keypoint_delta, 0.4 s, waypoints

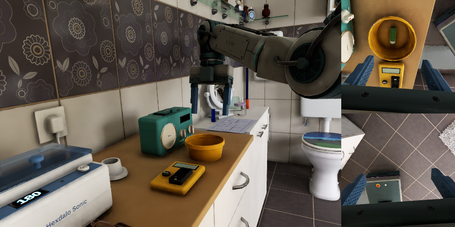R 631 23 896, 0 100 0, 96 0 28, 110. L 99 133 656, -11 98 -18, 86 1 -50, 80. Camera 267, -1 20 98, 100 6 0

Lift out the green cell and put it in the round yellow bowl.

R500500500500500501500501501 L500495498502501502502502502
